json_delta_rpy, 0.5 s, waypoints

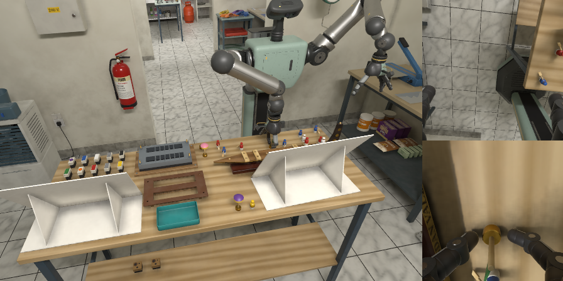R 409 -130 21, 0 0 -100, -100 2 0, 33, tips 0 -26 145, 23 98 133, 0 25 146, -23 103 129. L 418 343 266, 0 0 -100, 0 -100 0, 126, tips 0 76 145, 23 -102 129, 0 -74 147, -23 -102 129. Base. Camera 1442 -633 850, -80 15 -58, 20 98 -3

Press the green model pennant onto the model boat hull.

{"right": {"position": {"x": 0.0, "y": 0.0, "z": 0.1}, "grip": 0.15, "thumb": {"thumb_x": 0.0, "thumb_y": 7.2, "thumb_z": -0.1}, "index": {"index_x": 0.0, "index_y": 4.6, "index_z": -4.7}, "middle": {"middle_x": 0.0, "middle_y": -7.5, "middle_z": 0.0}, "ring": {"ring_x": 0.0, "ring_y": 0.0, "ring_z": 0.1}}, "left": {"position": {"x": -0.1, "y": 0.1, "z": 0.0}, "thumb": {"thumb_x": 0.0, "thumb_y": 0.2, "thumb_z": -0.1}, "index": {"index_x": 0.0, "index_y": -0.7, "index_z": -0.5}, "ring": {"ring_x": 0.0, "ring_y": -0.7, "ring_z": -0.5}}, "base": {"forward": 0.0, "left": -0.1, "turn_left": 0.0}}
